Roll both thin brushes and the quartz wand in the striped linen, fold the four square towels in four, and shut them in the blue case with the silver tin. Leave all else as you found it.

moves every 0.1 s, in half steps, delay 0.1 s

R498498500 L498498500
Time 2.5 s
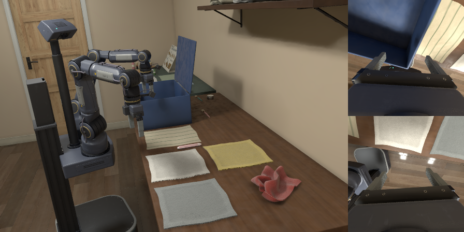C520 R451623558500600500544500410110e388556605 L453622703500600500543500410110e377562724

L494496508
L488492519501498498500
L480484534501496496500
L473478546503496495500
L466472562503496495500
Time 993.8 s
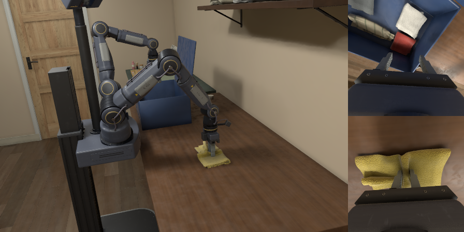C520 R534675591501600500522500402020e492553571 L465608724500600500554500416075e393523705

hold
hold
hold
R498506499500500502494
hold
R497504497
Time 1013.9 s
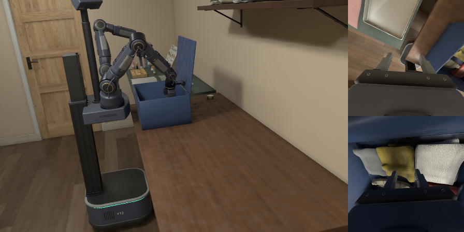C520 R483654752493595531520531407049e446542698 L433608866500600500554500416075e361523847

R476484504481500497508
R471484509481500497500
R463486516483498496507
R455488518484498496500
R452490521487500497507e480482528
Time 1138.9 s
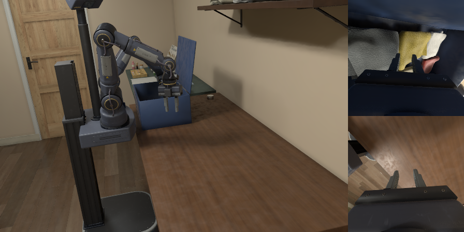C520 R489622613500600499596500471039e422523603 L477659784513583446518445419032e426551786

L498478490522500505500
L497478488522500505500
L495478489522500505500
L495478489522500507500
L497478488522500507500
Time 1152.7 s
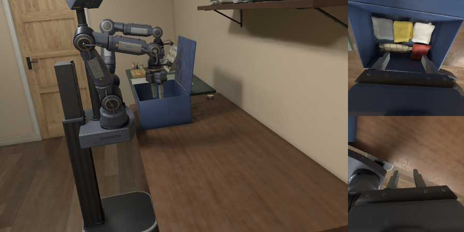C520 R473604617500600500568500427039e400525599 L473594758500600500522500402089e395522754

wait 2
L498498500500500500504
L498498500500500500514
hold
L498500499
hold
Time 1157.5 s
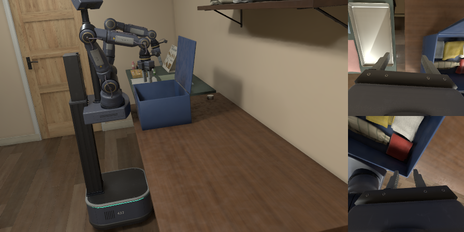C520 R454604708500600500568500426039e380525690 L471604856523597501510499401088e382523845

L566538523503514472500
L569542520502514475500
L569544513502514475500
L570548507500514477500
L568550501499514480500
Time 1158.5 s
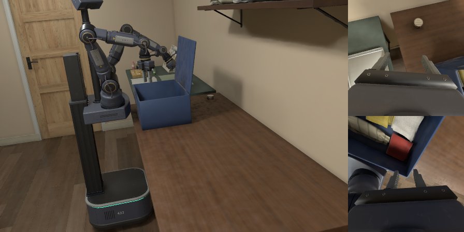C520 R454604708500600500568500426039e380525690 L507630861557582490484500401088e408536856

L564548477497510488500
L563548472498508490500
L562548470498508490500
L553540472498506492500
L543534475499504494500
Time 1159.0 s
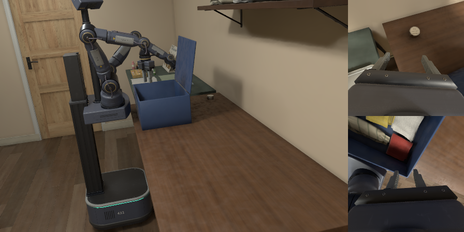C520 R454604708500600500568500426039e380525690 L524643855563576484476500403088e422550862

L532524480501504496500
L521516486
L511506493500502498500
hold
hold
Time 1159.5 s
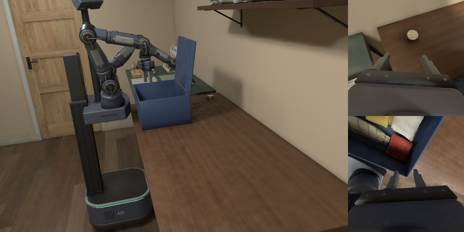C520 R454604708500600500568500426039e380525690 L530648851564574482473500404088e429558862

L498498499
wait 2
L505502497
L513508493
L519514487500500498500
L525520483500500498503
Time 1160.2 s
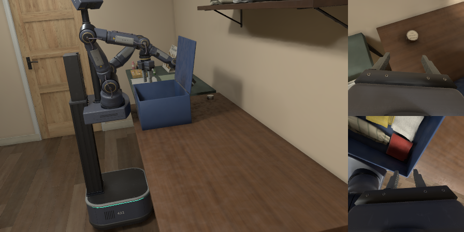C520 R454604708500600500568500426039e380525690 L532649850565574482473500404088e430559861

L534524481500502498500
L542530477500502498500
L545532474
L545530474500502498494
L543530475
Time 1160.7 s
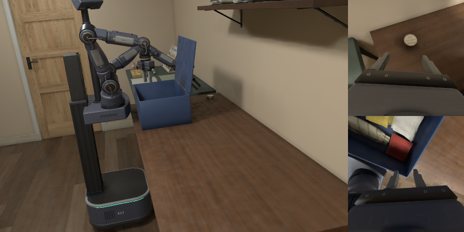C520 R454604708500600500568500426039e380525690 L542656845565573481472500404091e438569857

L544530477499502496493
L538526478
L530522482
L521514486
L514510490
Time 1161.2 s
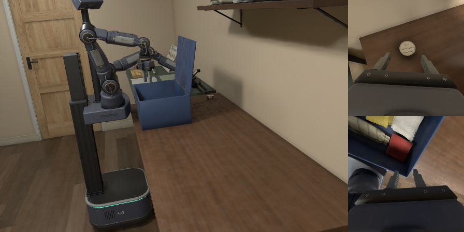C520 R454604708500600500568500426039e380525690 L552664839566572480471500404084e446581851

L507504496500500498500
hold
L498498500
hold
hold
hold
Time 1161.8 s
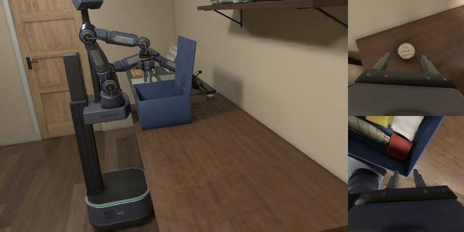C520 R454604708500600500568500426039e380525690 L555665837566572479471500404084e447584850

hold
L498496500
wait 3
L502502500500500500503
L506508499500500500496
L510512498
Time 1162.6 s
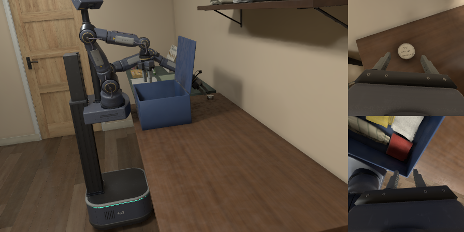C520 R454604708500600500568500426039e380525690 L555665837566572479471500404084e448584849

L514514497500502500489
L519520493
L521524493502500500487
L521522493
L517516496
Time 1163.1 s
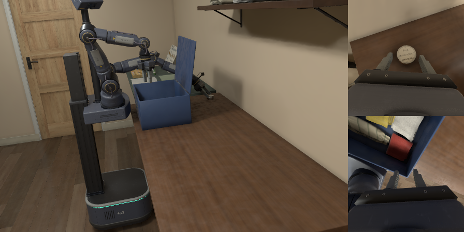C520 R454604708500600500568500426039e380525690 L559670836566572479470500405073e450593846

L512512497
L508508498
L503504497
L500500500500500500503
hold
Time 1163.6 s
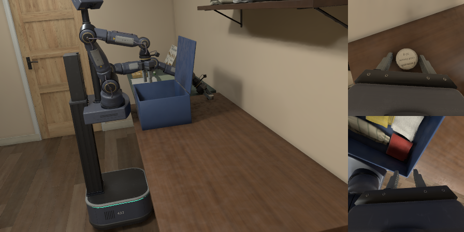C520 R454604708500600500568500426039e380525690 L563674835566572480470500405073e452600842

hold
hold
L498496500500500498496
hold
hold
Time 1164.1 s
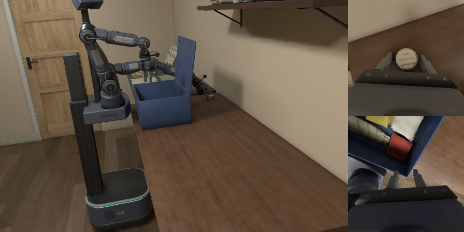C520 R454604708500600500568500426039e380525690 L563674835566572479470500405076e452601842

L496498499500500500506
hold
hold
L498500500500500500492
hold
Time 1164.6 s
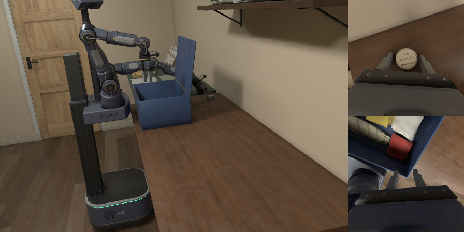C520 R454604708500600500568500426039e380525690 L563674835566572479470500405072e452600843

L498498500
hold
hold
hold
L498498500500500500492
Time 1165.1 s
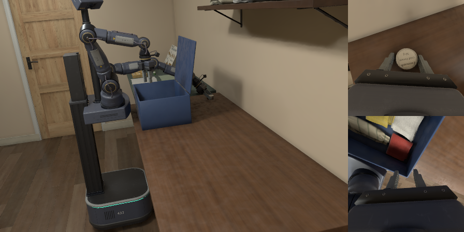C520 R454604708500600500568500426039e380525690 L563674835566572479470500405064e452600842

hold
hold
hold
L498498499500500500492
hold
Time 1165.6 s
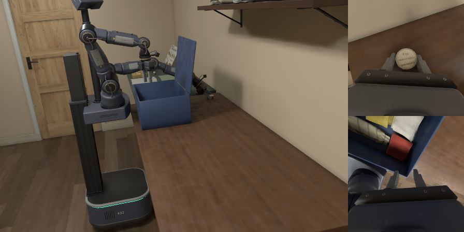C520 R454604708500600500568500426039e380525690 L563674835566572479470500405054e452601842

hold
hold
L498498500500500500492
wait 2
L490488502
L485476506
L476460510
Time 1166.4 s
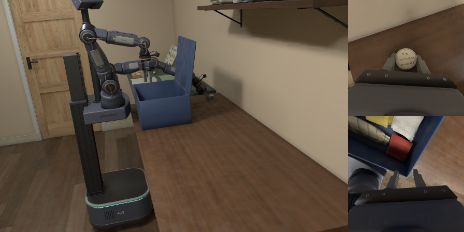C520 R454604708500600500568500426039e380525690 L562673835566572480470500405053e452599843

L466454513
L454446520498500499500
L441442527
L434444533
L432446534
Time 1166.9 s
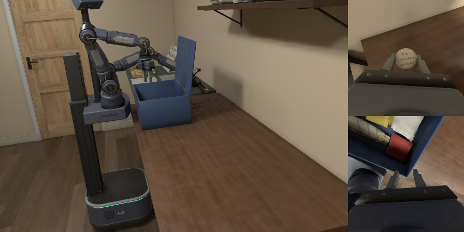C520 R454604708500600500568500426039e380525690 L551660840567571479470500404053e446580852

L433450536
L433450536
L432450532
L429448530500502500500
L430450526
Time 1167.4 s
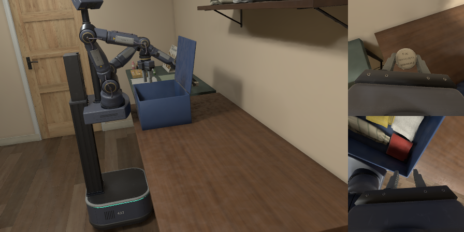C520 R454604708500600500568500426039e380525690 L534647849567571479470500405053e431563863

L428450525500502502500
L427450521
L426450519500504500500
L426450517
L425450515500504500500e429456504
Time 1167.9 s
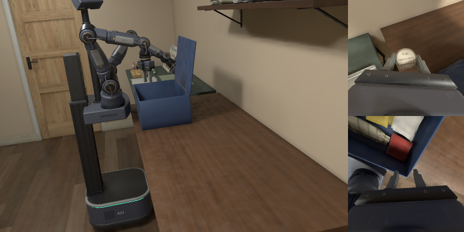C520 R454604708500600500568500426039e380525690 L515634855566572478468500405053e413549869

L426450509500506500500
L425450498498508500500
L425452488498512500500
L424454478500516500500
L424454470500518500500
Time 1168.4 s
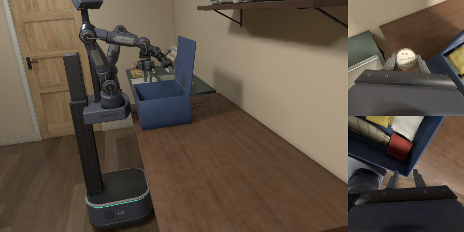C520 R454604708500600500568500426039e380525690 L495622855564572473461500408053e394538870

L429456464500520500500
L430460454500522500500
L436464442498524500500
L449474428498528500500
L463484419500530500500
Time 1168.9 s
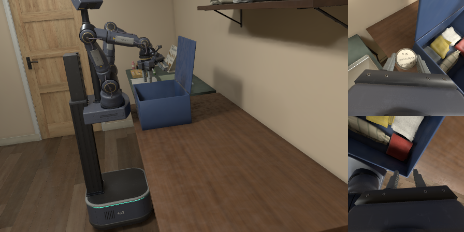C520 R454604708500600500568500426039e380525690 L478612844558571461445500417053e377530863

L475494411500532500500
L480498406500532500500
L484500405498532500500
L487502408500528500500
L493504407500526500500
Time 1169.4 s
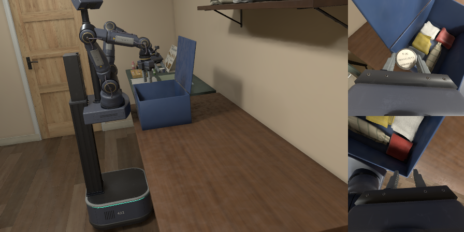C520 R454604708500600500568500426039e380525690 L472611820545572447424500435053e378529862

L500506411500524500500
L509510413500522500500
L515512414500518500500
L520514415500516500500
L519514413500516500500
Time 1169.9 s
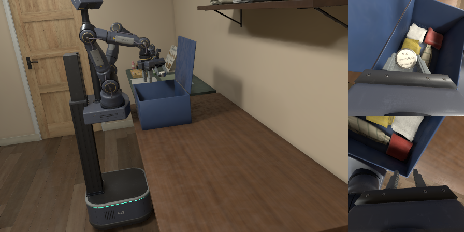C520 R454604708500600500568500426039e380525690 L474614797533572439412500452053e391533863

L520512416500514498500
L518512417498514499500
L518516415498514500500
L518520417500514500500
L519528419500512500500
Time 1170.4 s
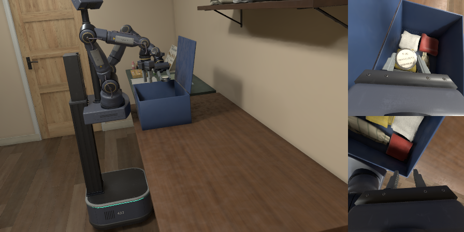C520 R454604708500600500568500426039e380525690 L479618774524572435407499464053e410538858

L518532423500510498500
L518540425500510498500
L515542428500508498500
L515546430500508500500
L515546430500506500500
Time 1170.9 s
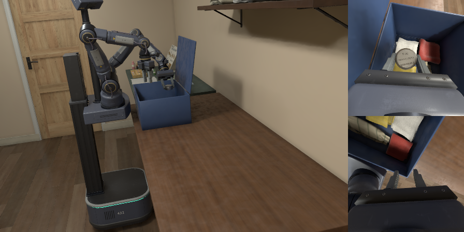C520 R454604708500600500568500426039e380525690 L484629754518572433404500473053e428546846

L516552432500506500500
L515554436500504498500
L512560443500504498500
L511564448
L508558459
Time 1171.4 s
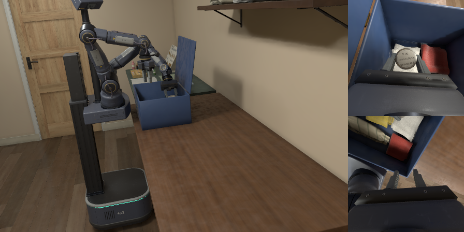C520 R454604708500600500568500426039e380525690 L488644737515572432402500478053e441558832

L506550467
L503536479
L500526485
L500514494
hold
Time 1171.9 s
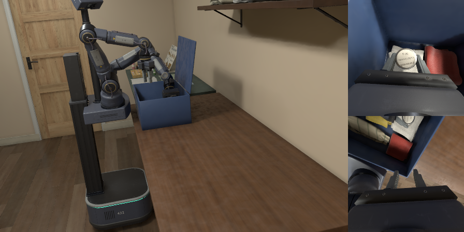C520 R454604708500600500568500426039e380525690 L490655729515572432402500478053e447567824

hold
hold
L496502501
L496506501
L497514503
L497518503
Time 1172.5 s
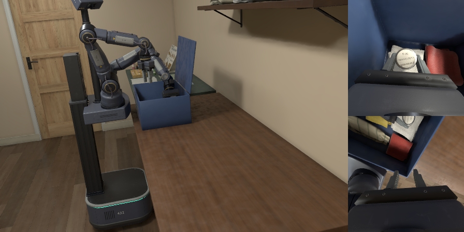C520 R454604708500600500568500426039e380525690 L490656729515572432402500478053e448568824

L495520503
L495518503
L495516503
L497512503
hold
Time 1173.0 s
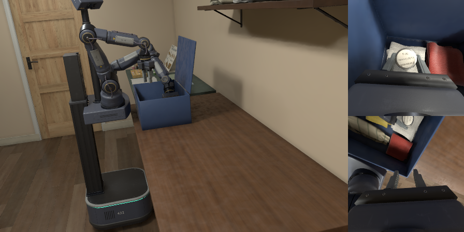C520 R454604708500600500568500426039e380525690 L489661730515572432402500478053e449572824

hold
hold
hold
L498500500
L498502500
L498504500
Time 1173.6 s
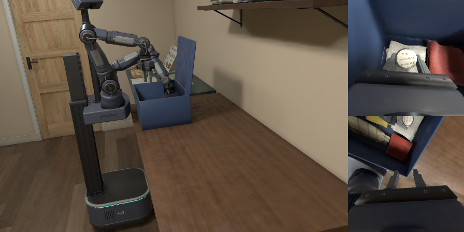C520 R454604708500600500568500426039e380525690 L489663730515572432402500478053e449573824

L499504502
L497504503
L496504501
L496504501
L498504500
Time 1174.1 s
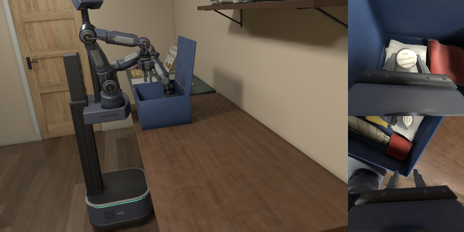C520 R454604708500600500568500426039e380525690 L489664730515572432402500478053e450574824

L499504502
L498504500
L498504500
L498504500
L499504502
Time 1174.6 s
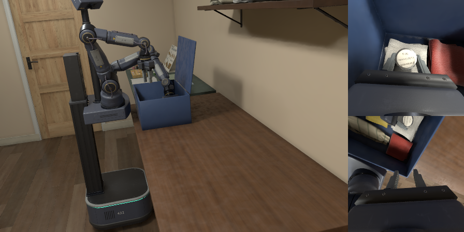C520 R454604708500600500568500426039e380525690 L489666730515572432402500478053e450575824

L499504502
L499504502
L498504500
L498504500
L499504502
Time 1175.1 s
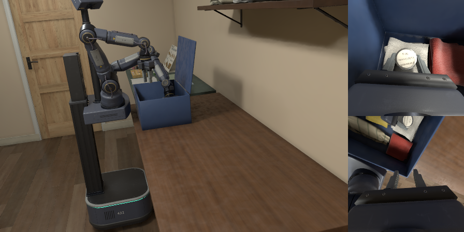C520 R454604708500600500568500426039e380525690 L489667730515572432402500478053e451576824

L499498502
hold
hold
L498498500
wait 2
L498498500500500500515
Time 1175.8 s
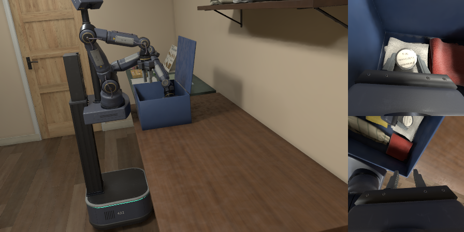C520 R454604708500600500568500426039e380525690 L489667730515572432402500478053e451576824

L499498502500500500505
hold
hold
L496498501500500500507
hold
L498496500
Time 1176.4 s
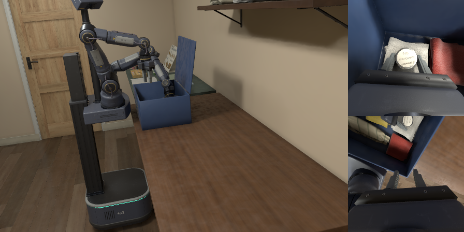C520 R454604708500600500568500426039e380525690 L489667730515572432402500478058e451576824

hold
hold
hold
L498498500500500500504
hold
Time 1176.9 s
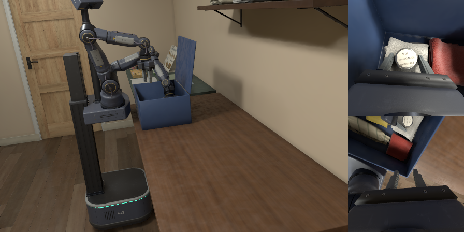C520 R454604708500600500568500426039e380525690 L489667730515572432402500478070e451576824

hold
hold
L496486507
L495472514
L493458520502498500505
L490450525502496501500
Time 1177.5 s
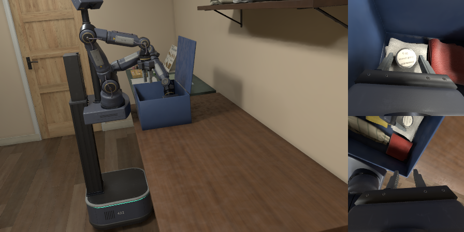C520 R454604708500600500568500426039e380525690 L489664731515572432402500478070e450574825

L488436534507490502500
L486430541511482503500
L483428539514478505497
L483434539516474506500
L483444537516474506500
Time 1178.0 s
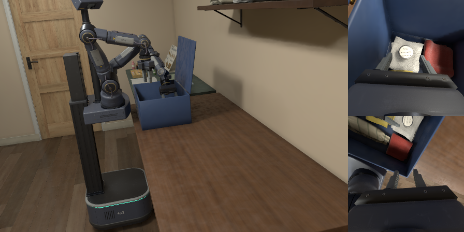C520 R454604708500600500568500426039e380525690 L486648740521577440406499467075e439553825

L482450534515474509500
L482460527511474512503
L485470522509472512500
L485474520509472512500
L484478517507474513508
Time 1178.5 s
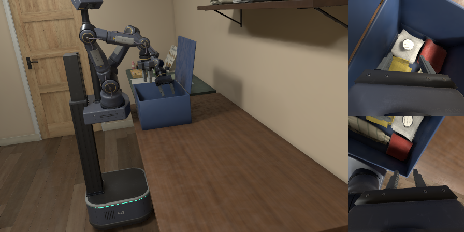C520 R454604708500600500568500426039e380525690 L482637748527585455417497444072e423536815

L484478517508472515500
L484480518508472515500
L484478517507474513500
L482478517507474513505
L482478517507472513500
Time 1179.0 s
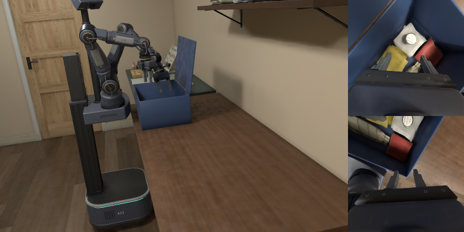C520 R454604708500600500568500426039e380525690 L479631752525591468434492425080e413531808

L484478518507472513500
L482476519508472515500
L482478517508474515505
L482478517507474513500
L482478517507474513500
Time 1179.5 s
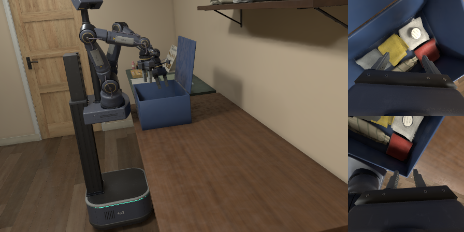C520 R454604708500600500568500426039e380525690 L474626756520596480456491411090e406528803

L482478517507472513500
L482478517508472515505
L482478517508472515500
L482478517507474513500e487500483
L480478518507474513500
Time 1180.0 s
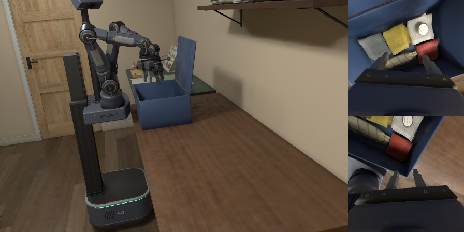C520 R454604708500600500568500426039e380525690 L470620761512599491481493402095e402527800

L479478516507474513504
L483480515507476513500
L486484512505480511500
L490488509504486507500
L490490509503490505500
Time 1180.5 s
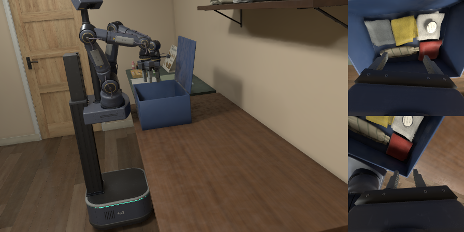C520 R454604708500600500568500426039e380525690 L466615764502600499503499400099e400527797

hold
L497498503500498500504
hold
hold
hold
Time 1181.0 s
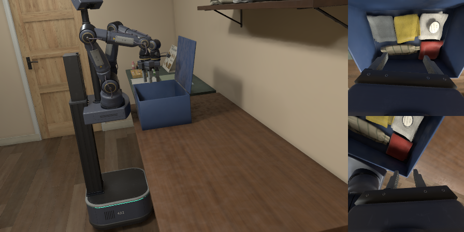C520 R454604708500600500568500426039e380525690 L465614765500600500508500400099e400527797

L496498501500500500504
L496498501500500500497
hold
L499498502
hold
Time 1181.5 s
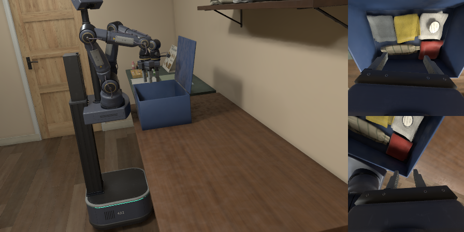C520 R454604708500600500568500426039e380525690 L465614765500600500508500400100e399527797

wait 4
L497500503
hold
hold
hold
B500497500
B499488500
B497475500
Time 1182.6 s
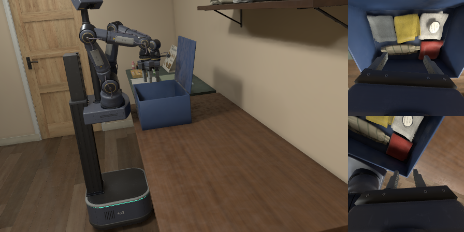C520 R454604708500600500568500426039e380525690 L465614765500600500508500400100e400527796

B495462501
B494450501
B493442501
B492437501
B492437501
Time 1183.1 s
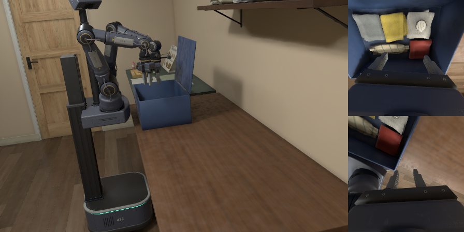C520 R456604687500600500568499426039e382525669 L467614744500600500508500400100e401527775

B493437501
B493443500
B494451500
B495459501
B497473501
